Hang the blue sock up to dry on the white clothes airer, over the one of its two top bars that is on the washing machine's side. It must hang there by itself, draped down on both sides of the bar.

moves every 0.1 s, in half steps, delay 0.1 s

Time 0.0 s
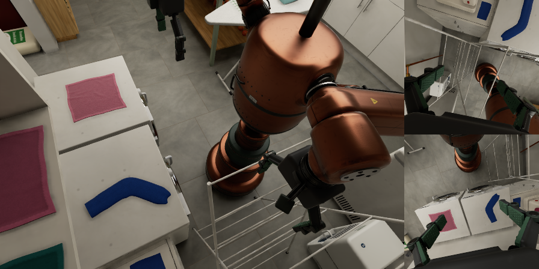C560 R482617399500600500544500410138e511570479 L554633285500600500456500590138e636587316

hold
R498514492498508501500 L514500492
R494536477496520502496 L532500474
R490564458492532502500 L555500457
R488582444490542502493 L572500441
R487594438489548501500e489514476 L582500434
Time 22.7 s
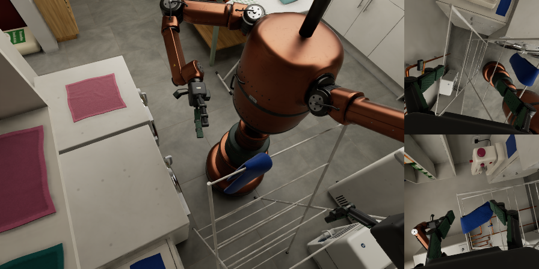C560 R511680360515515402490599513101e473655506 L591632256500600500456500590138e654602308

hold
hold
hold
hold
hold
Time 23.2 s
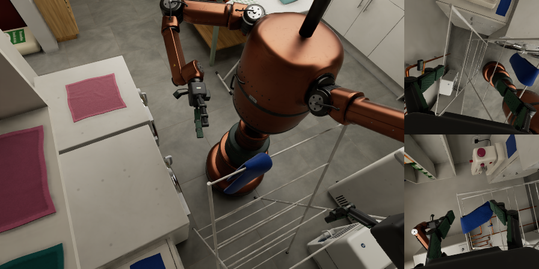C560 R511680360516515402490599513101e473655506 L591632256500600500456500590138e654602308

hold
hold
hold
hold
hold
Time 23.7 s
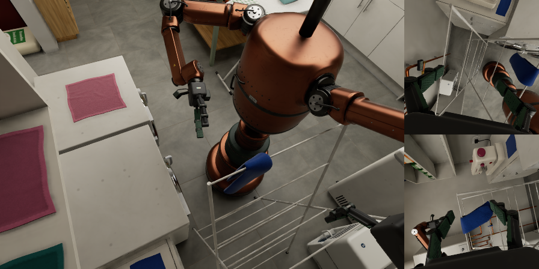C560 R511680360516515402490599513101e473655506 L591632256500600500456500590138e654602308

done
